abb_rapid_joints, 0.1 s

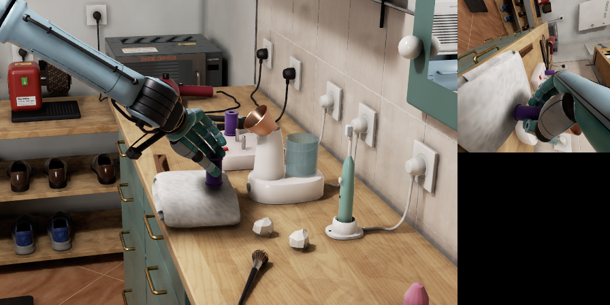R joints 97 -7 11 118 69 45 -158, 321 -555 943, 0 -67 -74, 100 0 0, 28, tips 18 33 147, 25 79 149, 4 78 149, -15 73 145, -32 75 130. Camera -1129 -205 1517, 91 -24 -34, -25 -97 1
MoveAbsJ [97.1,-7.1,11.5,118.2,69.1,45.3,-158.4], vmax, fine, tool0;
g_MoveTo 27.9;
Set_thumb [18.4,33.0,147.3];
Set_index [24.7,79.0,149.0];
Set_middle [4.3,78.3,149.2];
Set_ring [-14.7,73.0,144.8];
Set_little [-32.5,74.8,129.9];

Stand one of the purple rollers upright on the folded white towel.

MoveAbsJ [97.2,-7.1,12.1,118.5,69.9,45.0,-159.7], vmax, fine, tool0;
g_MoveTo 12.9;
Set_thumb [19.2,46.8,143.6];
Set_index [25.1,70.5,146.7];
Set_middle [4.6,72.6,147.2];
Set_ring [-14.8,73.1,144.9];
Set_little [-32.4,75.3,130.0];
